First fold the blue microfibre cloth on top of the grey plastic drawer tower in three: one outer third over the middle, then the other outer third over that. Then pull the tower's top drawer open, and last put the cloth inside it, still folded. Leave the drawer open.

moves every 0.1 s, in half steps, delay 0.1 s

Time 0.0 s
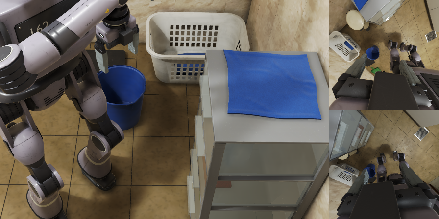C550 R478707463500600501431501428094e428668412 L506698526500600500430501428094e499654597

hold
L502500499
L508500498497498499500
L520500498491496501500
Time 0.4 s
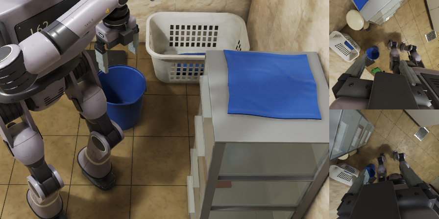C550 R478707463500600501431501428094e428668412 L506698526500600500430501428094e499654597

L532500495487494501500
L545500494482492501500e513538513
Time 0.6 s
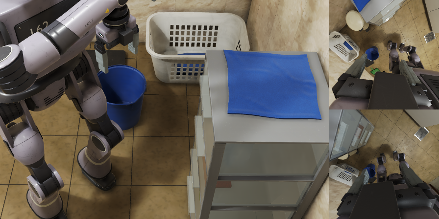C550 R478707463500600501431501428094e428668412 L508698526500600498431498427094e500656598

L556504492480490502500e516548516
L568510493478488502500e524562514
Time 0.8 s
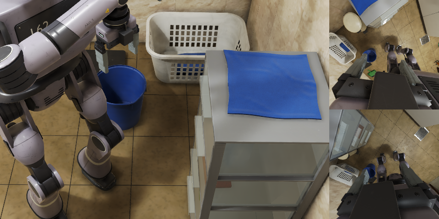C550 R478707463500600501431501428094e428668412 L512698525500600491433493426094e501660599

L578518491476486503500e528572509
L584528485474486504500e532580502
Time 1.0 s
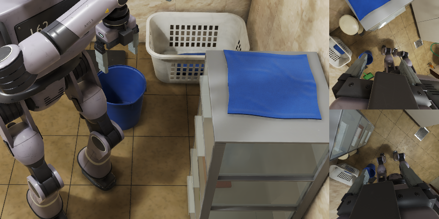C550 R478707463500600501431501428094e428668412 L519698524500599483437486424094e504667601

L587538481477488504500e535584493
L589550473481490504500e543586479
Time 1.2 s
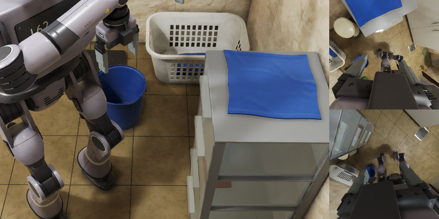C550 R478707463500600501431501428094e428668412 L528701523499596473441478422094e507675601

L587562462484492505500e546588464
L580574450489494504500e548586451
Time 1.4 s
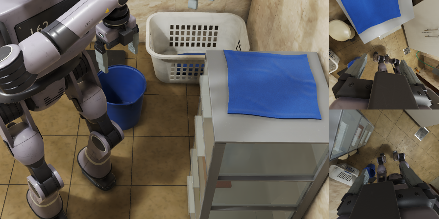C550 R478707463501600501431501428094e428668412 L538706520498594466444471422094e512685599

L572582437495496503500e546578440
L561582422500500500500e547562423
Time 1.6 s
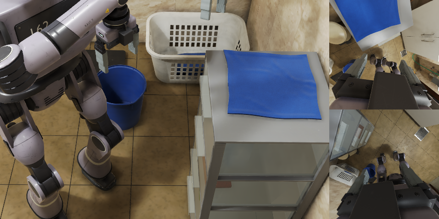C550 R478707463500600501431501428094e428668412 L546713516497592461447466423094e517694594

L550580412504506495500e544556414
L538576408508510493500e538544410
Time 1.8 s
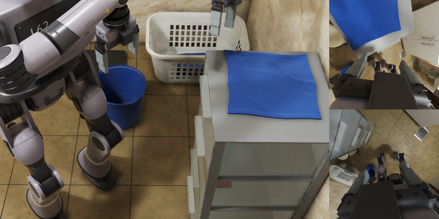C550 R478707463500600501431501428094e428668412 L553722508496592461447465423094e522701586

L527568405510512489500e533532406
L520558404512512486500e527522405
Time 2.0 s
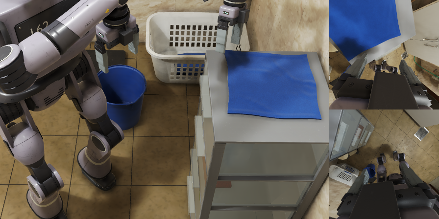C550 R478707463500600501431501428094e428668412 L558730498496593463444468424094e526706576

L514546410515514482500e522510408
L511536417515514482500e516502414
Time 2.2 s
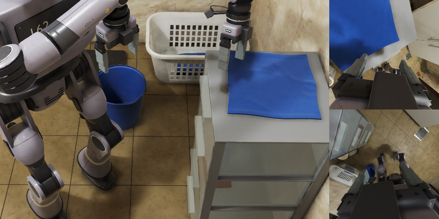C550 R478707463500600501431501428094e428668412 L560736488499595468439474425094e530709566

L507524426514514480500e511494421
L506516436514512480500e505494434
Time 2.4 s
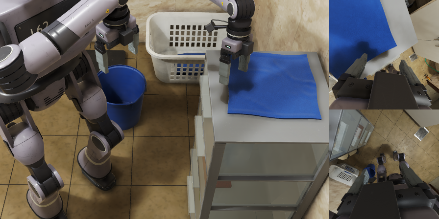C550 R478707463500600501431501428094e428668412 L561740479503596473434482427094e532709556

L504508449510510482500e504490444
L504506460508508486500e502490460
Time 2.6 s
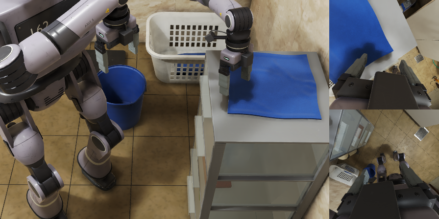C550 R478707463500600501431501428094e428668412 L562742472509597478429491430094e532708549

L503502473505506488500
L501500486503504494500
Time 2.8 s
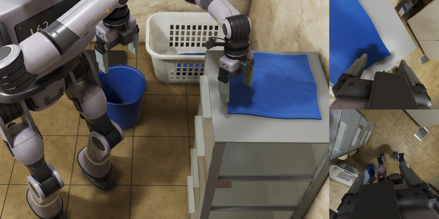C550 R478707463500600501431501428094e428668412 L563743467513597481427497432094e533707544

L500500496
hold
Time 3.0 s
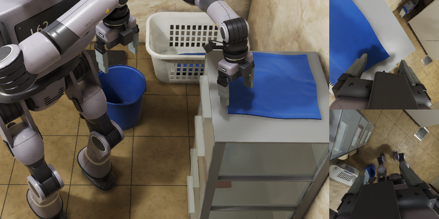C550 R478707463500600501431501428094e428668412 L563743465516597482426500433094e533707542

hold
L500514496499500498460
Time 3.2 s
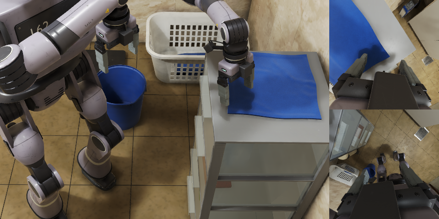C550 R478707463500600501431501428094e428668412 L563743465516597482426500433094e533707542

L499530491500502500460
L499548487500504500460
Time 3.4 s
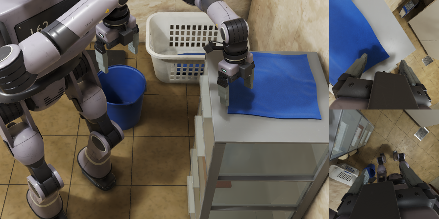C550 R478707463500600501431501428094e428668412 L563744465516597482426500433094e533707542

L500556484500504500500
L500554488
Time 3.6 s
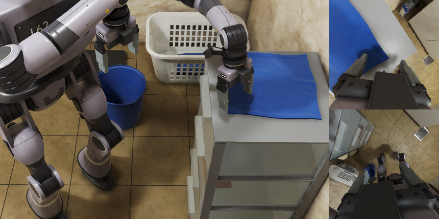C550 R478707463500600501431501428094e428668412 L563749463516597482425500434094e532709541

L500544496500502500460
L502530499499500498480
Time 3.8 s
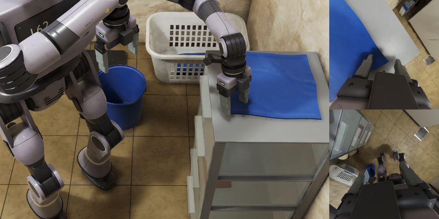C550 R478707463500600501431501428094e428668412 L563755462515597482424500435054e532711540

L500518500
L500508500500500500500
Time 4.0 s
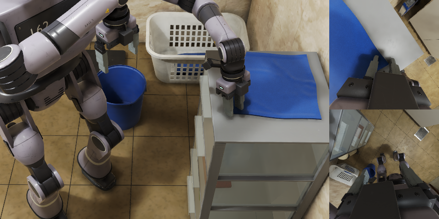C550 R478707463500600501431501428094e428668412 L563758462516597482424500435034e531713540

hold
hold
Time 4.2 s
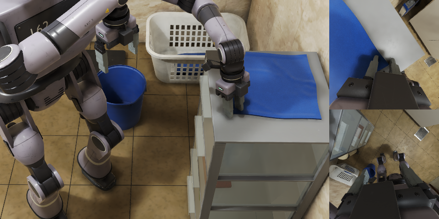C550 R478707463500600501431501428094e428668412 L563759462516597481424500435034e531713540

L501504502500500500490
L502506503500500500490
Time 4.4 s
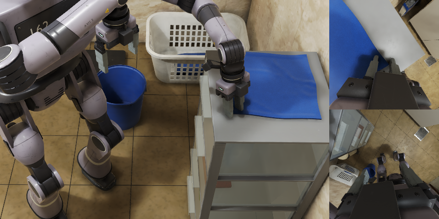C550 R478707463500600501431501428094e428668412 L563759462516597482424500435034e531713540

L502506503501500502490
L505506504501500502490
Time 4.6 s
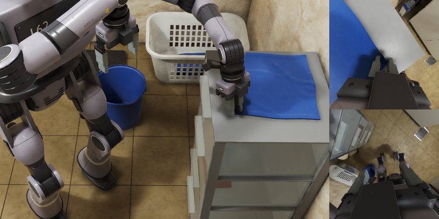C550 R478707463500600501431501428094e428668412 L563759462516597481424500435024e531713540

L505506504500500500493
L506506506500500500493
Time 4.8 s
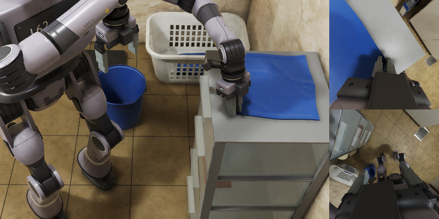C550 R478707463500600501431501428094e428668412 L563759462516597482424500435013e531713540

hold
L506500506501498502500
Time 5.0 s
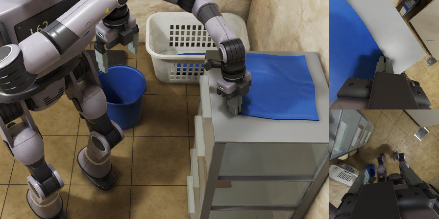C550 R478707463500600501431501428094e428668412 L564759462516597481424500435005e531713540

L519472512500492500500
L534434526500486500500
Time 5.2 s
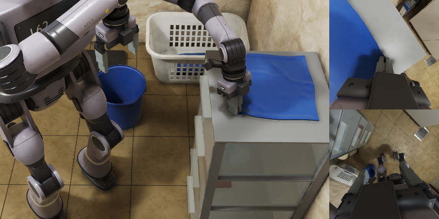C550 R478707463500600501431501428094e428668412 L564759463516597482424500435005e531712541

L546396570500476500500
L548390620500468500500
